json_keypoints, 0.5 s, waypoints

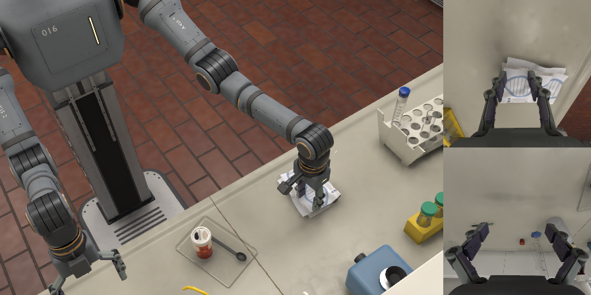R 642 -217 1066, 27 0 -96, 0 100 0, 106. L 644 333 929, -1 0 -100, -99 -12 1, 43. Camera 1173 -160 2029, -56 28 -78, 53 84 -8
{"right": {"points": [609.4, -216.5, 1181.9, 642.1, -280.0, 1066.7, 642.2, -154.0, 1066.2]}, "left": {"points": [644.8, 332.1, 1049.1, 612.7, 328.9, 929.3, 675.4, 336.3, 928.9]}}

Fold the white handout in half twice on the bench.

{"right": {"points": [609.7, -216.6, 1181.6, 642.4, -280.2, 1066.5, 642.4, -154.2, 1065.9]}, "left": {"points": [645.4, 333.1, 1031.0, 613.3, 329.8, 911.2, 676.0, 337.3, 910.8]}}
